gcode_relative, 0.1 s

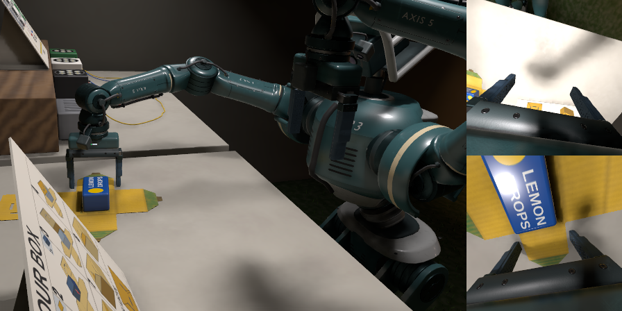R 620 -233 12, 0 0 -100, 99 -13 0, 96. L 342 237 273, 0 0 -100, 0 100 0, 110. Base. Camera 724 758 474, -40 -84 -36, -91 40 9

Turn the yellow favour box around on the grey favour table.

T1 G91 G1 X0.0 Y0.0 Z0.0 A0.0 B0.0 C0.0 S93.1
